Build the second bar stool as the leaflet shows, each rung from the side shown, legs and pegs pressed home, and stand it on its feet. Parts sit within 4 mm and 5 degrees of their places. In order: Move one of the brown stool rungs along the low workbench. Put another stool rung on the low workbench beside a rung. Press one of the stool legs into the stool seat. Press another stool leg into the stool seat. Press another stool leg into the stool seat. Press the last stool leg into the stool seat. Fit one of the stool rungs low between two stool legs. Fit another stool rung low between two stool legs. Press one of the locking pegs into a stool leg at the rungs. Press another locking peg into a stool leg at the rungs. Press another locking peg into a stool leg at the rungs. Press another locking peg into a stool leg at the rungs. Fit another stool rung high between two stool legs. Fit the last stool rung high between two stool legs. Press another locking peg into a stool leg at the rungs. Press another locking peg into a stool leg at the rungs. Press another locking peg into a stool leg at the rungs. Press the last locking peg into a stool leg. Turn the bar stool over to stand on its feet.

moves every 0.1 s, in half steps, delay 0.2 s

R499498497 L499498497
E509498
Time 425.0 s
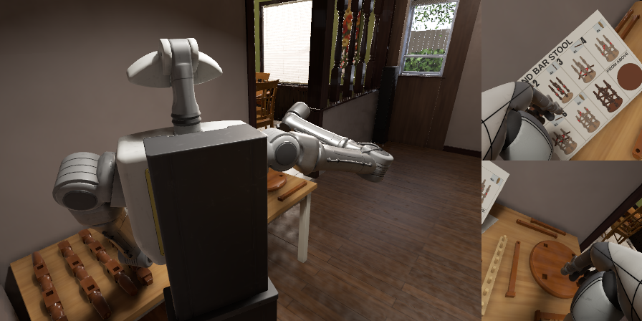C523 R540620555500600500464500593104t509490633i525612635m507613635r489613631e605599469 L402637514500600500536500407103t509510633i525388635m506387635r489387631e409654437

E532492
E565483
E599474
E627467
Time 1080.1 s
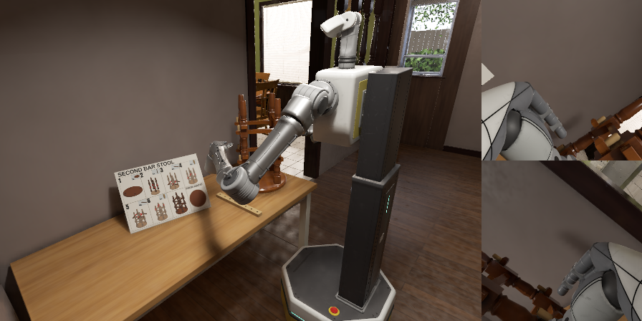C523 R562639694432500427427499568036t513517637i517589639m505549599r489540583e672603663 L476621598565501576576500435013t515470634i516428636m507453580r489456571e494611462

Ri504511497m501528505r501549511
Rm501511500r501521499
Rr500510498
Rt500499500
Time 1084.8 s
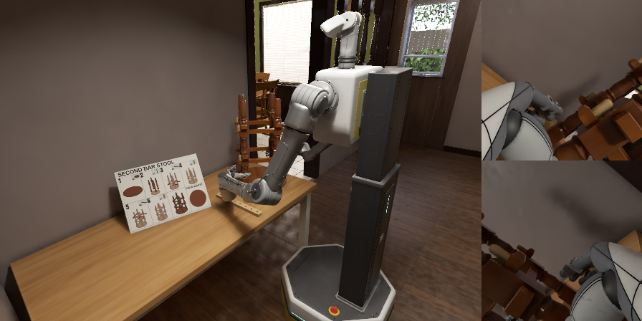C523 R547670679441500419419500559104t509490633i524608636m507612636r488613631e645620656 L494669620573500568568500427103t509510633i525388635m506387635r489387632e517638499

R482496473500478500500 L520496522501522501500
R486496472500478500500 L523496520500522500500
R486496469500478500500 L526496517500522500500
R486496469500478500500 L527498516500522500500
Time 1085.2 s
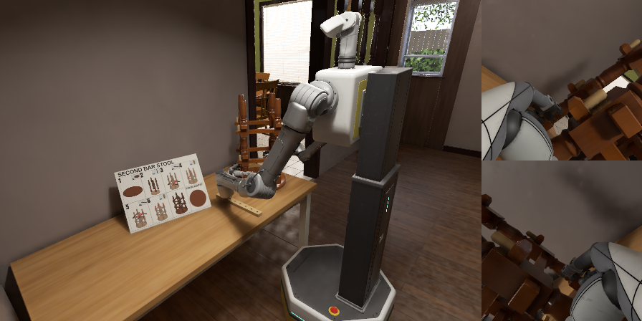C523 R543670673455499411411500545104t509490633i524608636m507612636r488613631e634620657 L499669624583500556556500417103t509510633i525388635m506387635r489387632e513636508

R488496471500478500500 L526498514499522501500
R492496473501480499500 L523498511499520501500
R496494474501484499500 L519498507500516500500
R498494480501488501500 L517498504500512500500
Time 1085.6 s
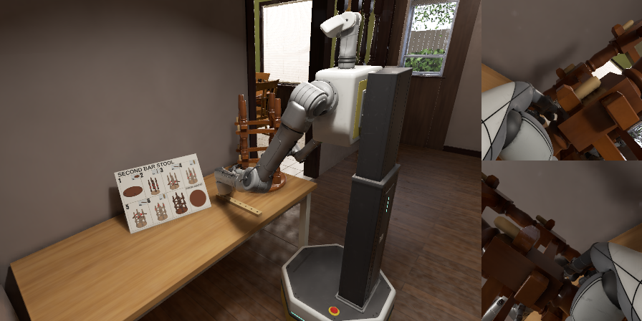C523 R541670667470500405405500530104t509490633i524608636m507612636r488613631e624620656 L505669627591500541541500409103t509510633i525388635m506387635r489387632e510633516

R500496484500492500500 L513498502500508500500
R498496489500496500500
R500496494500498500500 L503498497
hold
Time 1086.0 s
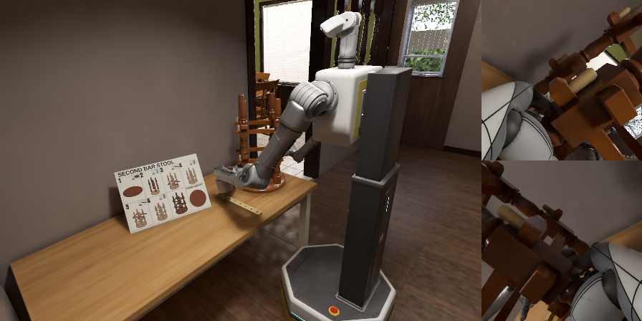C523 R541670665474500403403500526104t509490633i524608636m507612636r488613631e622620656 L507669628593499537537500407103t509510633i525388635m506387635r489387632e509632519

L501498499
hold
hold
R502496496
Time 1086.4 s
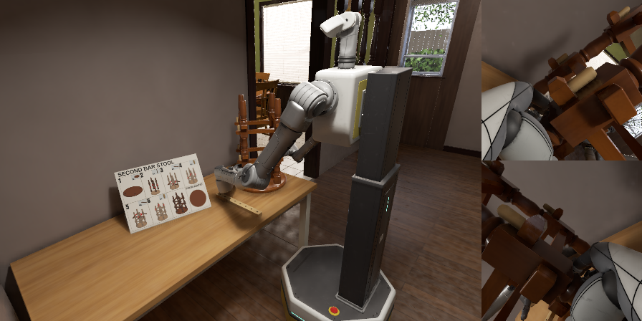C523 R541670665475500403403500525104t509490633i524608636m507612636r488613631e621620655 L507669628593499537537500407103t509510633i525388635m506387635r489387632e509632519

hold
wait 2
R500496494 L503498497
R498496489 L506500495500502503500
R495496486 L509500495
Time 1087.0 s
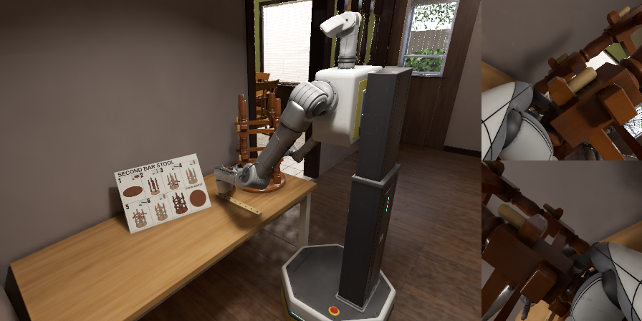C523 R541670665475500403403500525104t509490633i524608636m507612636r488613631e621620656 L507669628593499537537500407103t509510633i525388635m506387635r489387632e509632519

R495496486 L511500498e497498500
R497498487 L513498502
R498498486 L511496504
R497498487 L511498504
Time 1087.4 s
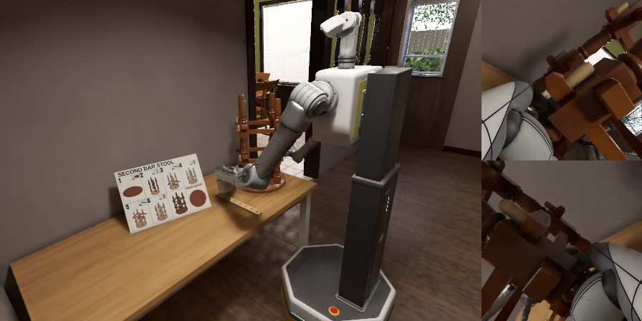C523 R540670662475500403403500525104t509490633i524608636m507612636r488613631e624620656 L509670628593501536536500407103t509510633i525388635m506387635r489387632e509632518

R498498489 L510498502
R498498491 L507498502
R498498491 L507498502
R499498490 L508498501
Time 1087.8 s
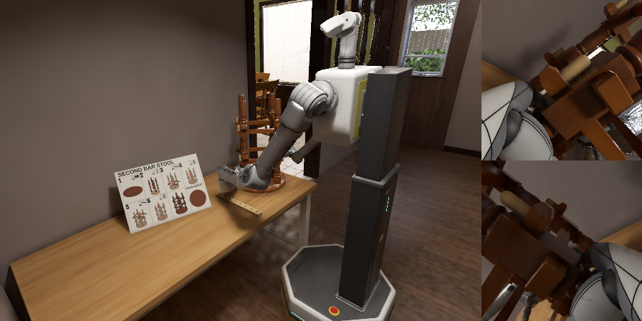C523 R539670661475499403403500525104t509490633i524608636m507612636r488613631e625620656 L511669629593501536536500407103t509510633i525388635m506387635r489387632e510633518

R499498490 L508498501
R499496493 L507498499
R499496493 L507498499
R499496493 L506498500
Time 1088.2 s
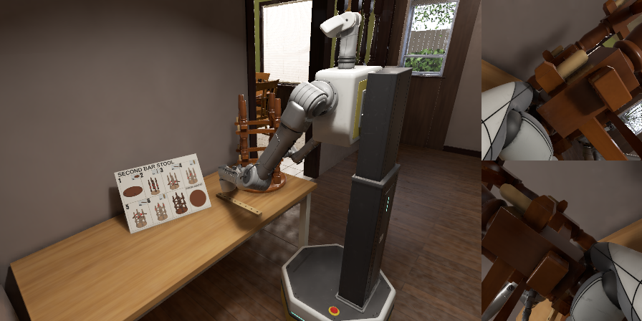C523 R539670659475499403403500525104t509490633i524608636m507612636r488613631e625620656 L512669629593501536536500407103t509510633i525388635m506387635r489387632e511633518

R499498493 L506498500
R502498493 L506498500
hold
hold
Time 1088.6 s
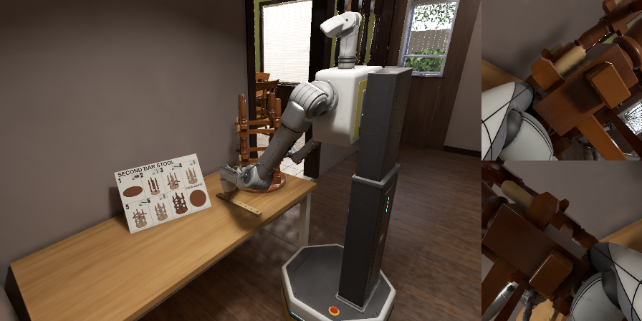C523 R538670658475500403403500525104t509490633i524608636m507612636r488613631e626620656 L513669630593501536536500407103t509510633i525388635m506387635r489387632e511633518

hold
Li501496498m500510500r500506500
Li502505501m501513501r500513502
Li504513504m501513501r499513502
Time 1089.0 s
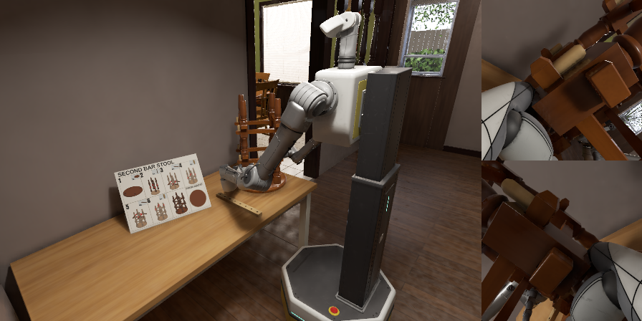C523 R538670658475500403403500525104t509490633i524608636m507612636r488613631e626620656 L513669630593501536536500407103t509510633i525387635m506389635r489388632e511633518

Li505513503m501513499r498513501
Li503513502m499513499r496513501
Li499513501m498512498r496513500
Li498513501m498512498r497513499
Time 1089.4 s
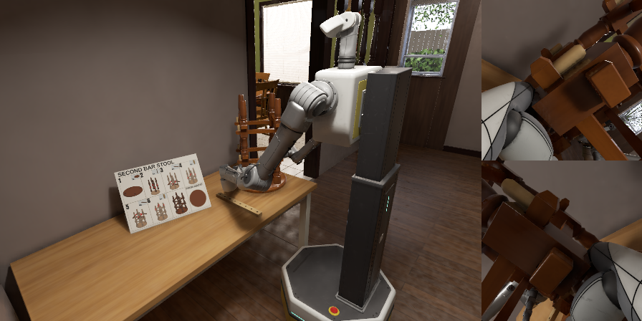C523 R538670658475500403403500525104t509490633i524608636m507612636r488613631e626620656 L513669630593501536536500407087t509511633i530405639m507409635r486407634e511633518

Li497513500m499512497r499513499
Li498513500m499512497r500512498
Li498513499m500511496r501512497
Li498513498m500511495r502512497
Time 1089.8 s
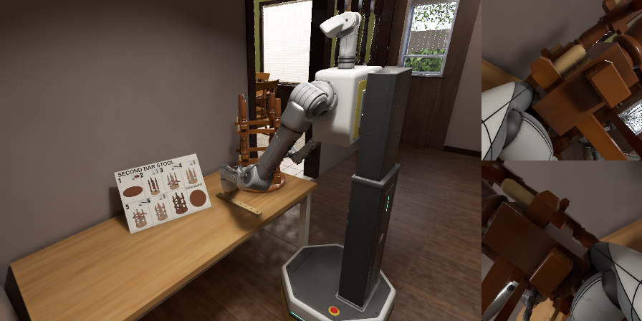C523 R538670658475500403403500525104t509490633i524608636m507612636r488613631e626620656 L513669630593501536536500407073t509511633i527420639m505422632r484422633e511633518

Li498513497m500511495r502511496
Li498513497m500510495r502511496
Ri501506498m500493500r500494500 Li499512496m500510494r501511495
Ri502503499m500487501r500487502 Li499512496m500510494r501511495
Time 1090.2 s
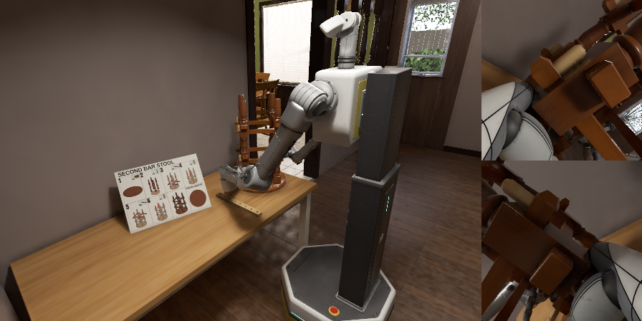C523 R538670658475500403403500525104t509490633i525608636m507612636r488613631e626620656 L513669630593501536536500407056t509511633i524438636m505438625r486438627e511633518

Ri503487503m501487501r500487502 Li499512495m500509493r501510494
Ri505487503m502491501r498487501 Li498511495m501509493r502510494
Ri504487502m500487499r497487501 Li498511494m501508492r502509493
Ri500487501m498487499r496487500 Li498511493m501508492r501509493
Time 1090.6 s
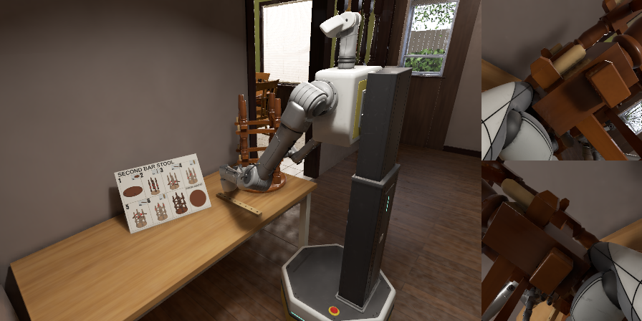C523 R538670658475499403403500525093t509490633i528599638m507599637r488599633e626620656 L513669630593501536536500407044t509510633i523451631m505448618r488449621e511633518

Ri498487501m497487498r497487499 Li499510494m502507492r501509493
Ri497487500m498488497r499487499 Li499507495m500507492r500508492
Ri498487499m499488497r500488498 Li500503497m500506492r501508492
Ri498487499m500488497r501488497 Lm499506491r501507492
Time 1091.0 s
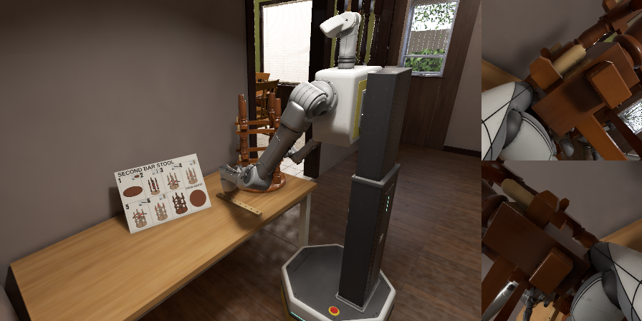C523 R538670658475500403403500525076t509490633i527581640m505583634r484582632e626620656 L513669630593501536536500407034t509510633i521461624m507458607r489461611e511633519

Ri498487498m500489496r501488497 Lm500505491r502506491
Ri498487497m500489495r502489496 Li500501499m500505491r501506491
Ri499491498m500489495r502489496 Li500502498m500504491r501506491
Ri499492497m500490494r502489495 Lm500504491r501505491
